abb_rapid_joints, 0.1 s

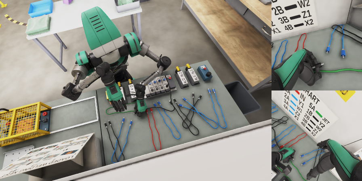R joints 121 25 -60 93 -111 110 -122, 548 -58 290, 0 0 -100, 100 0 0, 96, tips 15 -12 123, 21 106 124, 4 106 125, -13 107 122, -28 104 102. L joints 79 39 -66 112 45 -70 78, 570 6 1, 0 -41 -91, -100 -1 0, 3, tips 19 -33 107, 19 -57 109, 7 -44 66, -10 -40 59, -21 -40 53. Torso joints 127. Base. Camera 883 -40 992, -45 11 -89, 41 91 -9
T_ROB_R: MoveAbsJ [120.8,25.4,-59.6,92.6,-110.8,109.8,-122.0], vmax, fine, tool0;
T_ROB_R: g_MoveTo 96.0;
T_ROB_R: Set_thumb [14.9,-12.0,123.1];
T_ROB_R: Set_index [21.1,105.6,124.2];
T_ROB_R: Set_middle [3.9,106.2,125.3];
T_ROB_R: Set_ring [-12.5,106.7,121.6];
T_ROB_R: Set_little [-28.2,104.3,102.2];
T_ROB_L: MoveAbsJ [79.2,38.8,-65.9,112.5,45.0,-69.9,77.8], vmax, fine, tool0;
T_ROB_L: g_MoveTo 2.6;
T_ROB_L: Set_thumb [18.5,-32.7,107.1];
T_ROB_L: Set_index [18.9,-57.0,108.7];
T_ROB_L: Set_middle [6.6,-43.7,66.3];
T_ROB_L: Set_ring [-9.6,-40.0,58.6];
T_ROB_L: Set_little [-21.0,-39.7,53.1];
Set_torso [127.3];
Set_base [0.0,0.0,0.0];

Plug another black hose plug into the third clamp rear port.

T_ROB_L: MoveAbsJ [79.6,38.5,-65.6,112.5,45.2,-70.4,77.8], vmax, fine, tool0;
T_ROB_L: g_MoveTo 0.0;
T_ROB_L: Set_thumb [19.5,-50.3,96.4];
T_ROB_L: Set_index [21.9,-39.0,96.6];
T_ROB_L: Set_middle [6.6,-43.7,63.3];
T_ROB_L: Set_ring [-9.7,-40.8,56.9];
T_ROB_L: Set_little [-21.0,-40.7,51.1];
Set_base [-0.1,0.1,0.0];
